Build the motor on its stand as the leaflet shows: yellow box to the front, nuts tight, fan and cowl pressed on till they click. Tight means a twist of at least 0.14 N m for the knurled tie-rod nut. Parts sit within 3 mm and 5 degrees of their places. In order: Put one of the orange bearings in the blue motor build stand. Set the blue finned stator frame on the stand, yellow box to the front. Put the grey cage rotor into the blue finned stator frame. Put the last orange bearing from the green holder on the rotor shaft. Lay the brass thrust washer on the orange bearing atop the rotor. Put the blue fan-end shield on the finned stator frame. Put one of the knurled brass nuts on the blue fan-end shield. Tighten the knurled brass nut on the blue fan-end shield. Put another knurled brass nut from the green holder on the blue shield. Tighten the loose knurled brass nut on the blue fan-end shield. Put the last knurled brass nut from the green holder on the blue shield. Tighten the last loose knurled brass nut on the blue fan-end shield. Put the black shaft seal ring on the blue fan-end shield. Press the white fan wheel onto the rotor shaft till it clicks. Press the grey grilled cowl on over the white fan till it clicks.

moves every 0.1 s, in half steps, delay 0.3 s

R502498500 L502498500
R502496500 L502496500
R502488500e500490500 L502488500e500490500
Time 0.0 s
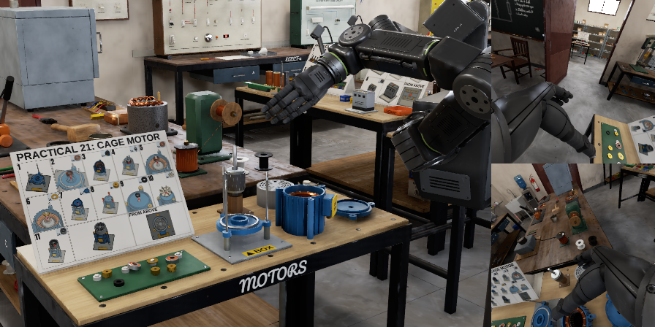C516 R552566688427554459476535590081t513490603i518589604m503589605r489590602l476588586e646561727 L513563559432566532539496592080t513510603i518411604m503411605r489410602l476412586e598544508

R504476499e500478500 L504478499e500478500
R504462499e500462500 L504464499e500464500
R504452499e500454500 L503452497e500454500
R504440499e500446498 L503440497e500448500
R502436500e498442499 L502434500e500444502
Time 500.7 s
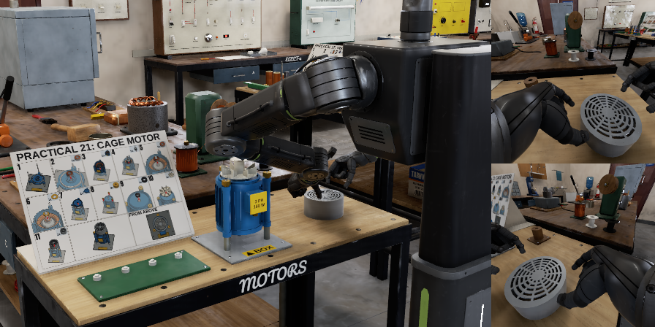C516 R568649706459578453425500566033t513508605i513571606m506537562r492534556l482533550e662582679 L544649679541579546575500434033t513492604i513429605m505463562r492466555l482468550e487586603

Lr499500500
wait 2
R498510499500496500500 L503510497500496500500
R496520499502492500500 L507520496500492500500
R494530499501490498500 L509530494500488500500
R494530501501488498500 L509530494500488500500e523538495
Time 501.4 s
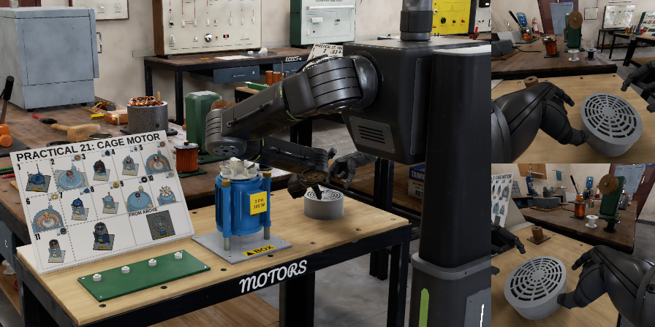C516 R568649706459578453424500565033t513508605i513571606m506537562r492534556l482533550e662582679 L544649679540579546576500434033t513492604i513429605m505463563r491466555l482467550e488587603

R494530499500488500500 L509530494500488500500e524542490
R493526497500490500500 L509528496502488500500e524540490
R492516492 L510520500e522528497
R491508488 L510510506e517516504
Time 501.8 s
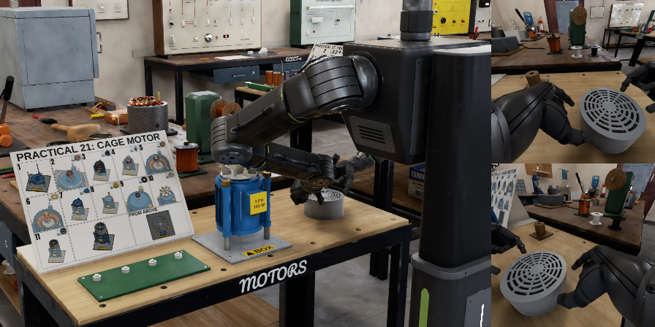C516 R567655706463579451420500560033t513508605i513571606m506537562r492534556l482533550e658587679 L546654678537579549580500440033t513492604i513429605m505463563r491466555l482467550e491593602

R491502486 L509502510
R491500486 L509500512500500500500
R490498484 L511498512
R490498484e495494505 L509498510
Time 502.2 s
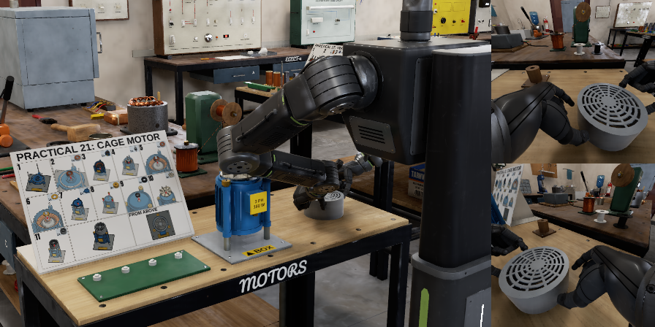C516 R566657705464579450418500558033t513508605i513571606m506537562r492534556l482533550e656589679 L547657679535579551582500443033t513492604i513429605m505463563r491466555l482467550e495596602

L506498507
Ri501499500
R496498491500498500500 Lt503499501i501502501
Rt503500500 Lt504498501
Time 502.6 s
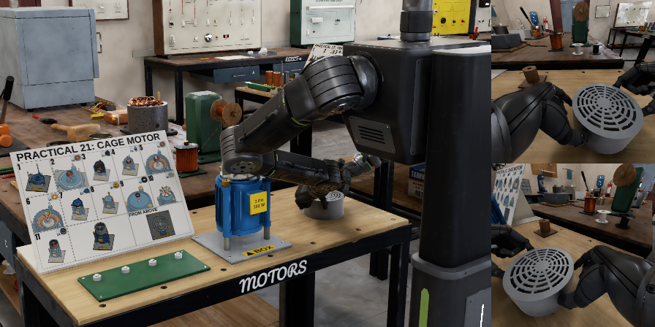C516 R564657703464579450419500558034t511508604i511571605m506537562r492534556l482533550e656588679 L548657681535579550582500443034t510493604i512428605m505463563r491466555l482467550e496596603

Rt503501500
Rt504501500 L504500501t503496500i501504500m500500499
Rt503504500i502496500 Lt503491500i502508500m500500497r500500498l500500498
Rt502508500i502492500m500500498r500500498l500500498
R496490493m500500497l501500498 L504490501t503492500m500500497r500500498l501500498
R496470493t503506500i502494500r500500497 L504470501m500500497r500500498l501500498
R496452493t503504500i502495500m500500497l501500498 L502452501
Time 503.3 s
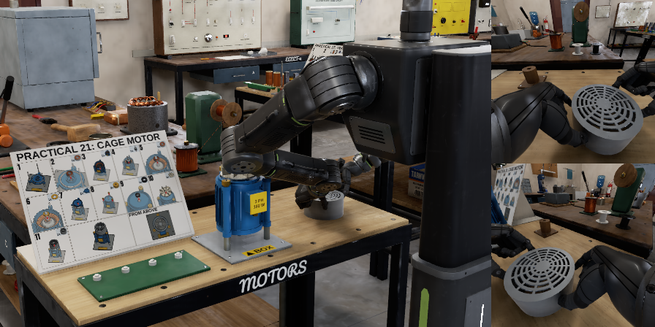C516 R564657703465579450419500558034t511508604i511572605m506537562r492534555l482533550e656587680 L548657681535579550582500443034t510493604i511429605m505463561r491466554l482467549e496596603

R496440491t503502500i502497500r500500498 L502438501t504493500m500500497r500500498l500500498e484472510
R495426489m500500499r500501499l500501499 L501424498e480464511
R494406485500502500500t503501500i502498500m500500501 L501406496500504500500m500500498r500500498l500500498e472452511
R494388483i502498501r500500501l500500501 L499388494e467444510
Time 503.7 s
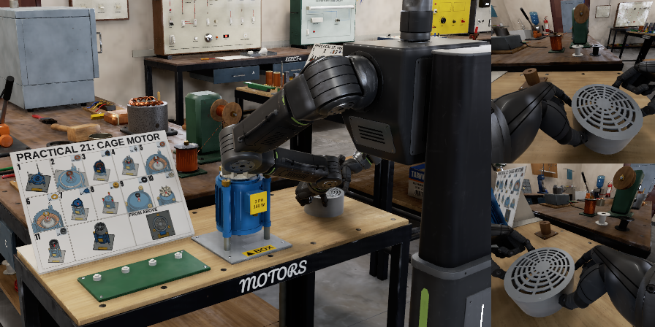C516 R564652703464579450419500558033t510509604i511572605m506537558r492534552l483533547e658584681 L549652681535579550582500443033t509492604i511429605m505463557r492466552l482467547e494594604

R495376481498504500500m500500502 L496376493500506500500e465438508
R495372479498504500500i502498501r500500501 L498372490502506500500e467434508
R495370479498504500500t504502500i502496500r500500501l500500501 L498370490502506500500m500499499r500499499l500499499e468432505
R493370479t503506500i502493500r500501500l500501500 L498370490502506500500e472416511
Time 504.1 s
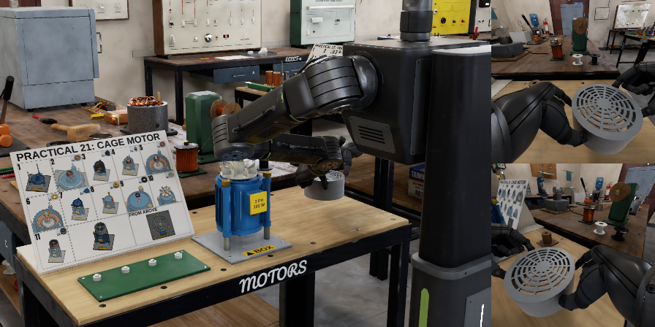C516 R564637702464580451419500559034t510508604i511573605m506537559r492534552l482533547e663574682 L548637680536579550581500442033t509492604i511429605m505463555r492466550l482467545e489586605

R491370478498502500500t504507500i502492500m500500498r500500498l500501498 L495370489500506500500e473384517
R485380473499504502500t504506500i502494500m500500497 L488380484500506500500e472362511
R475394465498504500500t504504501i502496501r500500498 L478394476500508500500r500499499e466380487
R460416450498506500500t504503501 L461416464500508500500e455410457
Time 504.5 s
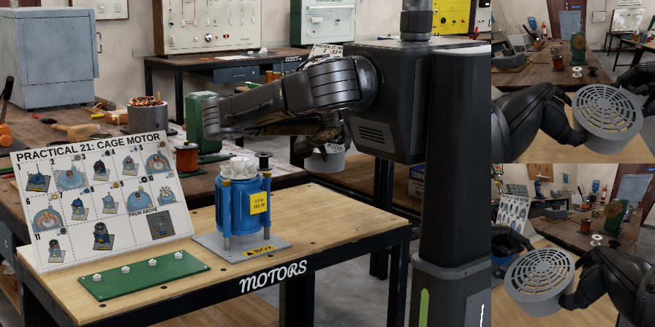C516 R564616700463579452421500562034t510508604i511572605m506537560r492534553l482534548e668564681 L547615679537579549580500440034t509492604i511429605m505462554r492466549l482466544e484572606

R440438436500506500500t504502500i502497500m500500501r500501500l500500501 L441438450500510500500e441444423
R423460424500508502500t504505500i502494500r500500501 L422460438500510498500e435466396
R410476414500508502500t504508500i502491500r499500500 L410476431500512498500e433480372
R405486409499510502500i502492500m500500499r500500499l501500499 L402488424500512500500e437488352
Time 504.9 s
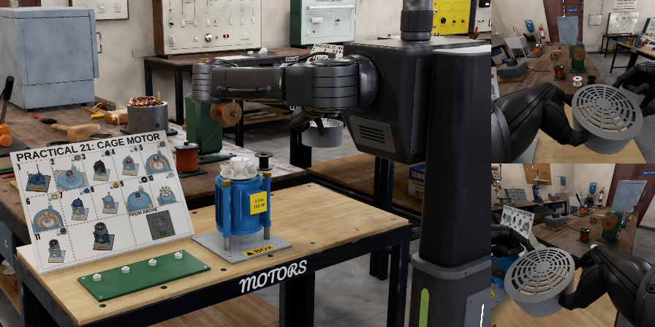C516 R560599695461579453424500564034t510508604i511572605m506537557r492534551l482534546e667560683 L543599674539579548577500437034t509492604i511429605m505462554r492465548l482466544e477555601

R402490406498510500500t504507500m500500498r500501498 L399492421500512500500e451492341
R402492406500510500500t504505500i502495500l500500498 L401492420502512500500e463490332
R400492406500510502500t504503500i502496500l500500499 L401492420502512500500t505494500i501506500r500500501
R400492406500510502500t504502500i502497500m500500501r500500501l500500501 L401492420500512500500t505495500m500500501l500500501
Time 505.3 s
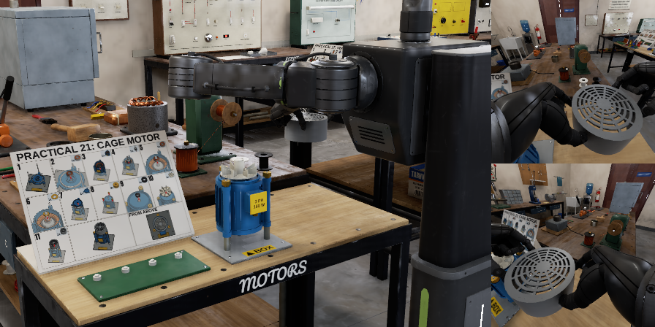C516 R546595683458579455427500569033t510509604i511571605m506537557r492534551l482534546e655561688 L527595663542579545573500432033t509492604i511429605m505462554r492465548l482466544e466552578

R402492406499510502500i502498500m500500502r500499502 L399492421500512500500i501505500
R402492406500510502500t504502501i502498501m500500502r500499502l500499502e357524502 L402494422500512500500t505496500i502504500r500500501
R402492406500510502500m500500502r500499502e355518493 L402492422502512500500t505497500i502503500m500501502l501500501
R405494407500512502500i502498501m500500502r500500502l500499502e354512483 L402494424502512500500t505498500r500500502
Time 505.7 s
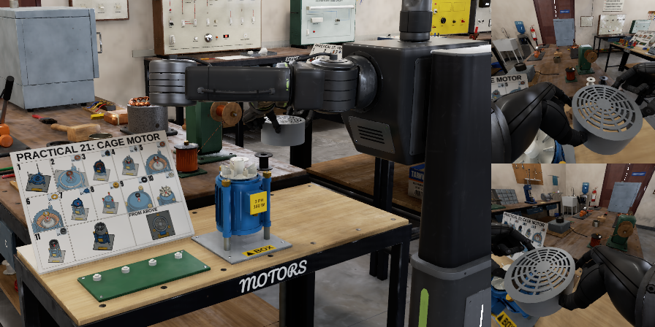C516 R529594668456579458431501573034t510508604i511572605m506537557r492535550l482534546e634566693 L510594650544579542569500428034t509492604i511429605m505462555r492465549l482466544e464551549

R407494411500512502500t504506500i502493500 L407494425502510500500i502502500m500501502r500501502l501501502
R426506427t504508500i502491500m500500499r500500499l501501499 L424506440500508500500t504499500m500500502l500501502
R452522452t505508500m500500497r500500498 L454522461500506500500i501501500m500500502r500501502
R478530474499502502500r500500498 L482530484t504499501m500500502l500500501
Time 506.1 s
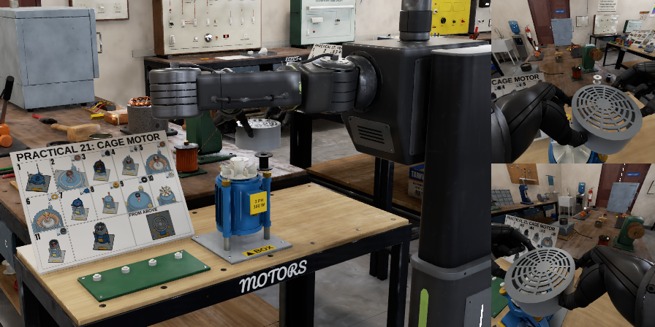C516 R513593654453579461436501577035t510508605i511573605m506537559r492534553l482533548e611568691 L492593636547579539564500423034t510493604i511429605m505463557r492465550l482466545e470553526

R493522489r500501498l500500498 L499522496m500500502r500500502l500500501
R499510494m500500499 Ll500500501
Lt505494500i502504500
Lt505492500i502507500m500500498r500500498l500500499
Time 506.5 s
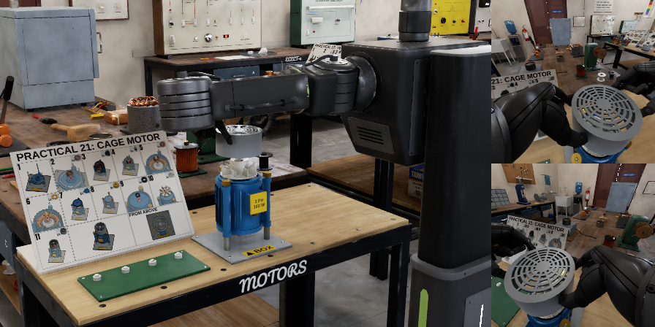C516 R505597646452579462439500579033t510508605i511572605m506537557r492534551l482534547e602572688 L483597630548579538562500421035t509494604i511428605m505464559r492466553l482467547e473554520

Ll500500498
Rm500500499r500500499 Lt504494500m500500497r500500498
Lt504496500i501505500r500499498l500499498
Rl500501499 Lt504497500i501503500
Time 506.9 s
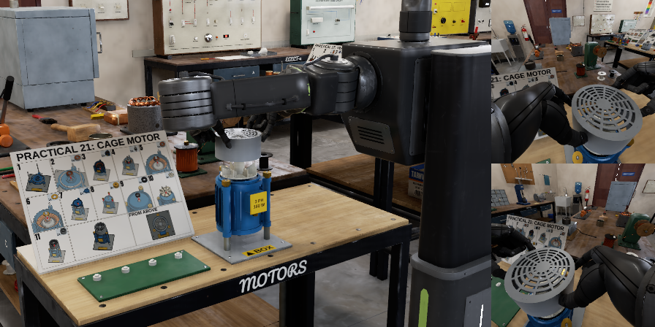C516 R505598646452579462439500579033t510508605i511572605m506537556r492535550l482534545e602572687 L483598630548579538561500421034t509492604i511429605m505463559r492466552l482467547e473554520

Lt504498501i501502501m500500501r499500500l501500500
R501500496 L509500502r500500502l501501502
R501504498500500500500 L509506502500500498500t505498500i502502500m500500502
R504510499500500498500 L511512504t505494500i502506500r500500501
R504520499 L511520504t505492500i502508500m500500499r500500499l500499499
R503528497m500500499 L509526504m500500498r500500498
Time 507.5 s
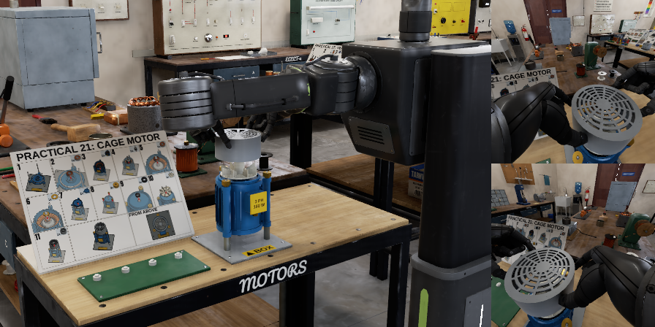C516 R505598646452579462439500579033t510508605i511572605m506537555r492535549l482535544e602572687 L483598630548579538562500421035t509493604i511428605m505463558r492465552l482467547e473554520

R501532496 L509532502t505494500i502506500m500500498r500500498l500500498
R501532496r499501499e501514496 L508534500t505495500i502505500m500500498l500500499
R499534496 L506534501t505496500i502504500m500500499
R499532496 L506530501t505497500i501503500m500500501
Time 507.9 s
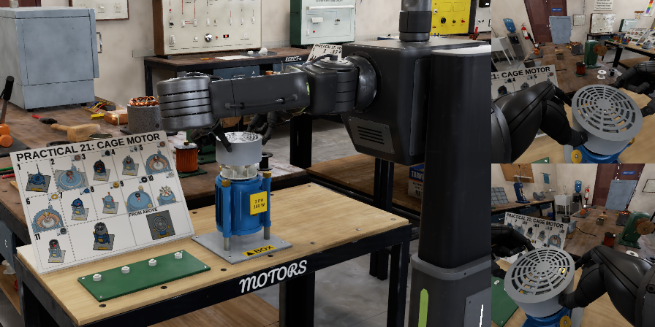C516 R505601646453580462439501579033t510508605i511572605m506537555r492535549l482535544e603575687 L484601630549579537562499421034t509493604i511429605m505463557r492465551l482466546e473555521

R501522496 L507522503r500500501l500500501
R501510496 Lt505498501i501502501m500500502r500500502l500500502
Lm500500502
Ri502493500 Lm500500502r500500502l500501502
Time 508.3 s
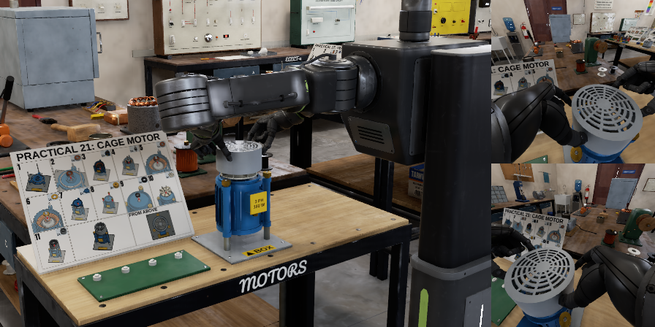C516 R505607646453580462439501579033t510508605i511572605m506537554r491536548l482535544e604577686 L484607630549579537562499421034t509493604i511429605m505463557r492465550l482466545e472555522

L508498500501500498500t505493500i502506500m500500501r500500501l500501501
Lt505492500i502508500m500500498r500500499l500500499
Lr500500498l501499498
L507496503m500500497r500500498
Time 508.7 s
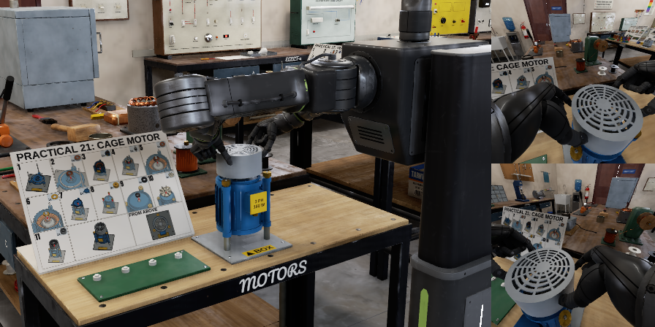C516 R505608646453580463439501579033t510508605i511572605m506537554r491536548l482535544e604577686 L484608630549579537562499421034t509493604i511429605m505463559r492466553l482467548e472555522

Lr500500498l500499498
Rt505506500 Lm500499498r500500498
Rm500500501r500499501 Ll500500498
R499502496 L509500502r499499499l500500499
R499506496 L509504502
R499510496 L509508502
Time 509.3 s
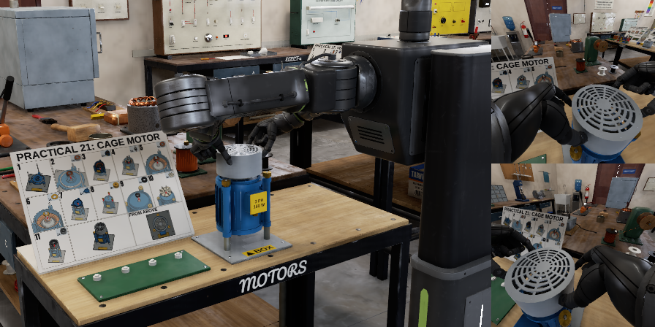C516 R505608646453580462439501579033t510508605i511572605m506537555r491536549l482535544e604577686 L484608630550578538562499421034t509492604i511429605m505463555r492466549l482466544e472555522

R501510496 L507510503
R501512496 L507512503
R499512496 L506512501
R499512496 L506512501
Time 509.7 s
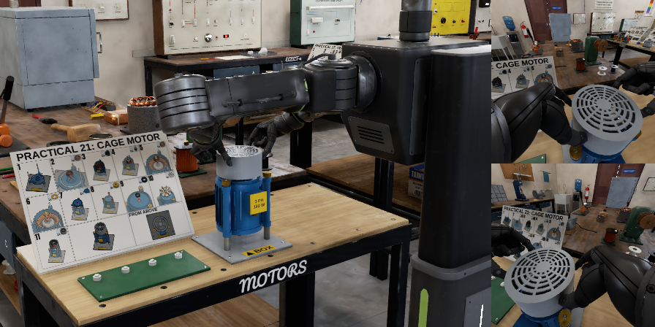C516 R505609646453580462439501579034t510508605i511572605m506537555r491535549l482535544e604578686 L484610630550578538562499421034t509492604i511429605m505462555r491465549l482466544e472555523

R499512496i502494500l500500501 L508512500
R501512496t502505500 L508512500t503493500i502507500m500500499r500500499
R501512496t502504500i502497500m500500501r500500501l500499501 L509512502t503495500i501505500
R501514496t502503500i502497500m500500502l501499501 L509512502t503497500i501504500m500500501r500500501l501500501
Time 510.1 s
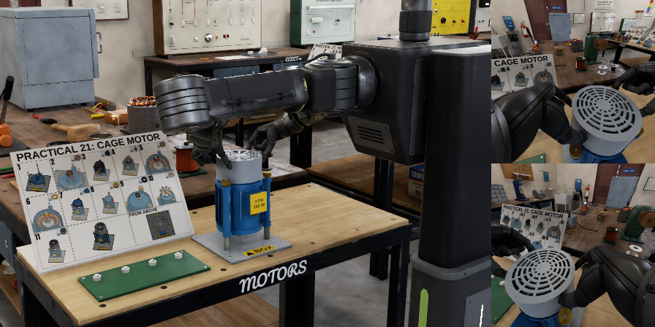C516 R505612646452580462439501579032t511509605i511570605m506537555r491535549l482535544e604580685 L484612630550578538562499421033t510492604i511430606m505462555r491465549l482466544e471556523

R502498500t502502500i502497501m500500503r500500502l501499502 L504498501t503498500i501503500m500501503r500500502l501501502
Rt502501500 L504494501r500501503
Ri501497500m500500502r500500502l500500502 Lm500500502l500501502
Lm500500502
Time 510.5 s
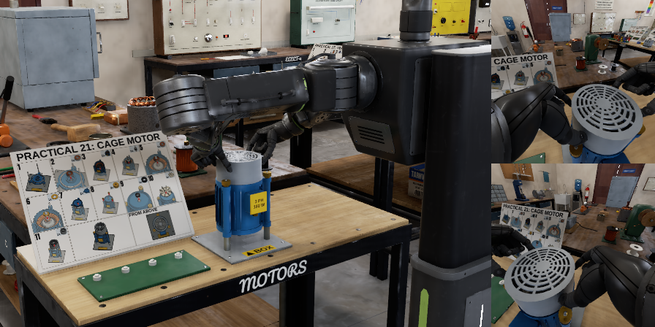C516 R505613646452579462439501579033t511509604i512572605m506537557r491535551l482534546e605581685 L484613630549578538562499421033t510492604i511429605m505463555r491465549l482466545e471556524

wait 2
R501492496t503503500 L511492502
R501490496 L511490502
hold
R501492496 L509492502t505495500i502504500
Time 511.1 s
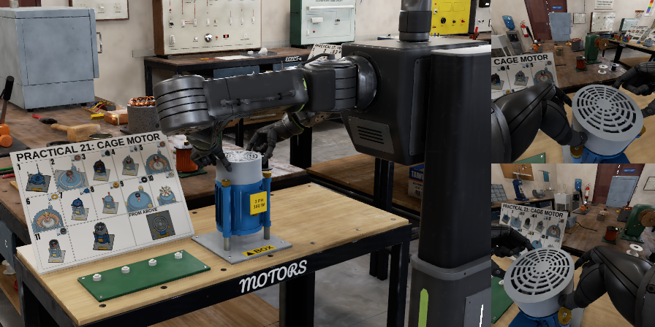C516 R505612647453580462439501579034t510508604i512572605m506537559r491535553l482534548e605580685 L483613630550578538562499421034t509493604i511429605m505463558r491466551l482467547e471556523

Rt504504500i501496500 Lt505493500i502507500m500500499l500499499
Lm500500498r500499499
Rt505505500m500500499r500500499l500500499 Lt506494500r500499498l500499499
Rt505504500 Lt506495500i502505500
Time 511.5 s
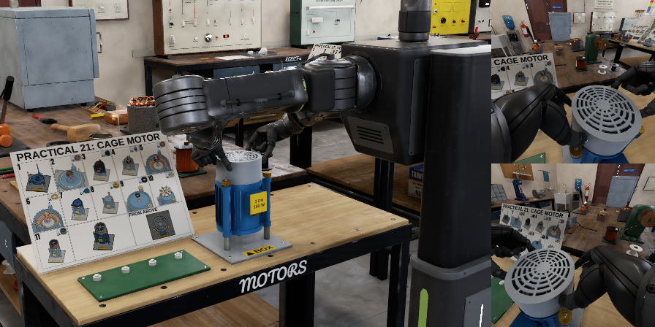C516 R505612646453580462439501579034t510508604i511572605m506537559r491535553l482534548e604580685 L484612630550578538562498421034t508492604i510429605m505463557r491465551l482466546e471556523

Lt506496500i502504500r500501500
Rt504503500i501497500 Lt506497501i502503500m500500501
R509494504t502501500i501498500 L499492496t503498500i501502500r500500501
R524490515t500501500i501500500 L486490485t500499500i500501500m500500499r500499499
R545484526t500499500i500501500 L468484470t500501500i500499500m500500499r500499499
R563478533499506502500t500497500i500502500m500500501r500500501l500500501 L455478457500498500500t500503500i500497500m500500501r500499500
R576470536499512502500t501497500m500500502r500500502e575484522 L445470447502496500500t502503500i501498500m500500503r500500502l500501502
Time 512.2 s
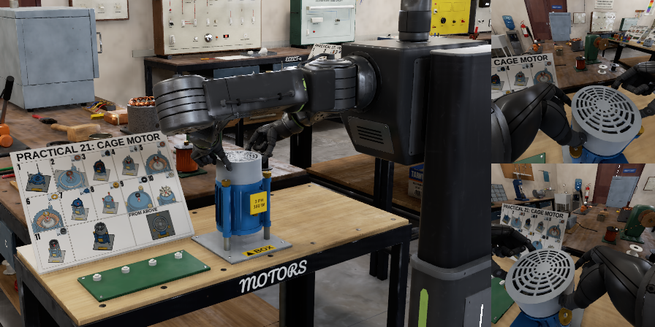C516 R505611647453580462439501579034t510508604i511572605m506537558r491535552l482534547e606580686 L483612630550578538562499421034t509493604i511429605m505463557r491465551l482466546e472555522

R588462535497518505500t502498500i501500500m500500503r500499502l501499502e583480520 L438460438503492497500t503501500m500500504l500501503
R598454533497520507500r500499502l501499502e592476518 L435454433505490497500i501500500m500500504l501501503
R604452533497522507500m500500502l500500501 L432450428505490497500r500500502
R606450533497524507500i501500501r500500501l500500501 L432448428505490497500t501500500i501500500
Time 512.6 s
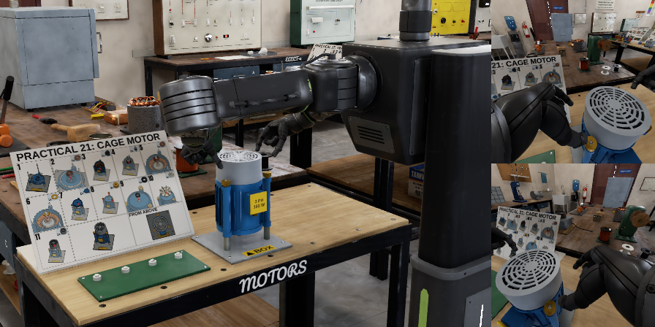C516 R516607652450579464442501582037t511506604i511574605m506537560r491535553l482533548e618578689 L475608623549578539563499422037t510495604i511427605m505463559r491465551l481466547e477555514

R604452533497524505500r500500501 L432446428505490497500m500500501r500500502l500500501
R580462525497518505500 L443456441503492497500l500500501
R549478515 L467472463
Lr500501501
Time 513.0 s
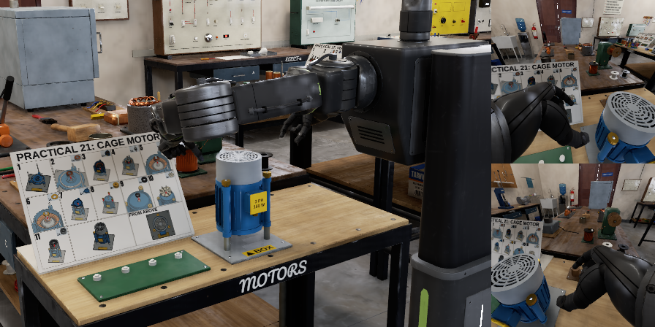C516 R532599658442576470453500588037t512505604i513574605m506537562r491534555l482533550e635574691 L463600611549576544567500426037t512494604i512427605m505463562r491465553l482467549e485555504

R505498503500502500500
L502500500500500500500
Lr500501501
L504498499
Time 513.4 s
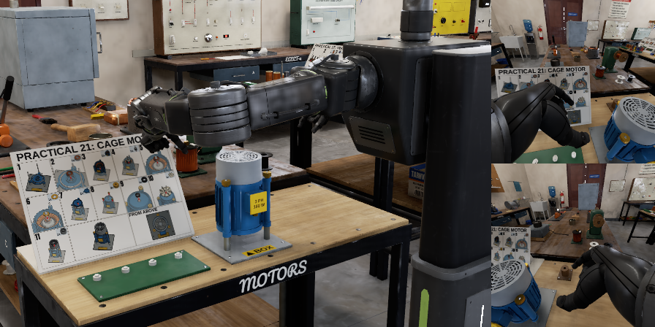C516 R540596661439575473459500591037t512505604i513573606m506537562r491534555l482533550e641573690 L457595605548574546569500428037t512495604i513427605m505464562r492465555l482467550e487556502

hold
hold
R504498501
L504498501
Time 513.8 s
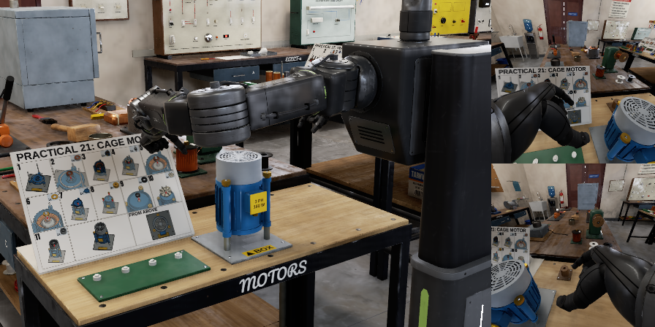C516 R540596661439575473459500591037t512505604i513573606m506537562r491534555l482533550e641573690 L457595605548574546569500428037t512495604i513427605m505464562r492466556l482467550e487556502

R504498501
hold
hold
hold
hold
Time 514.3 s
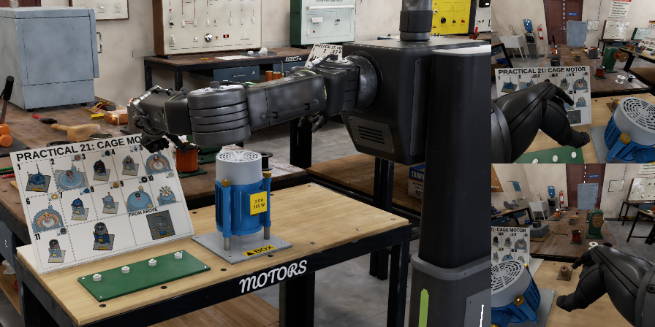C516 R540595661439575473459500591037t512505604i513573606m506537562r491534555l482533550e641573690 L458595605548574546569500428037t512495604i513427605m505464562r492466556l482467550e487556502

hold
hold
hold
hold
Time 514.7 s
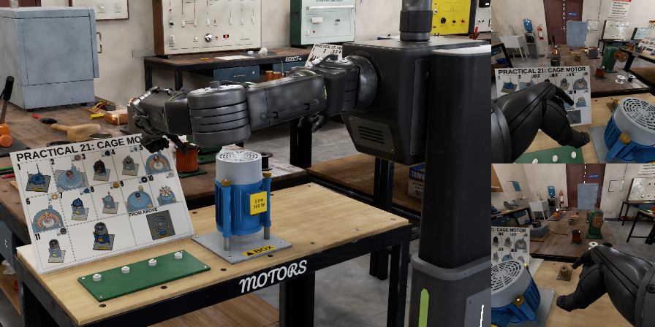C516 R540595661439575473459500591037t512505604i513573606m506537562r491534555l482533550e641573690 L457595605548574546569500428037t512495604i513427605m505464562r492466556l482467550e487556502

hold
hold
hold
hold
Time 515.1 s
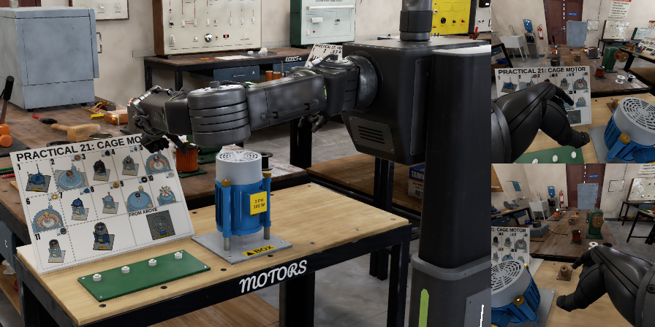C516 R540595661439575473459500591037t512505604i513573606m506537562r491534555l482533550e641573690 L458595605548574546569500428037t512495604i513427605m505464562r492466556l482467550e487556502

done
